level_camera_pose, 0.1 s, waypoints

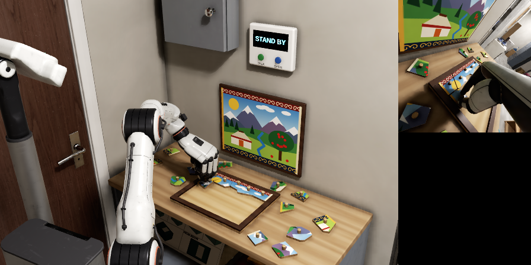R -16 909 1434, 1 100 0, 93 -1 -37, 0, tips 21 50 177, 23 79 179, 9 62 96, -14 59 86, -30 57 77. Base. Camera 952, -2 45 90, 100 5 0
R496727609501600500593499463000t500500500i500500500m500500500r500500500l500500500 B500500500

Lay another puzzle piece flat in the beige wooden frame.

R496728610501600500593499463000t501505499i501494498l501500500
